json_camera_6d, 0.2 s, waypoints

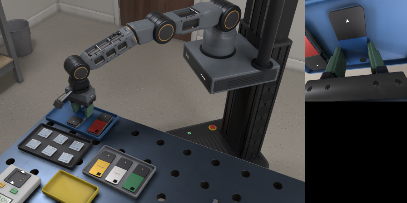R -259 33 1310, -1 78 63, -89 -29 35, 44. Camera 887, 0 -77 -64
{"arm": {"position": [-0.259, 0.033, 1.310], "rotation": [-0.457, 0.557, -0.693, -0.889, -0.294, 0.351], "gripper": 0.044}}

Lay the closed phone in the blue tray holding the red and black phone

{"arm": {"position": [-0.259, 0.034, 1.311], "rotation": [-0.456, 0.557, -0.694, -0.890, -0.290, 0.352], "gripper": 0.055}}
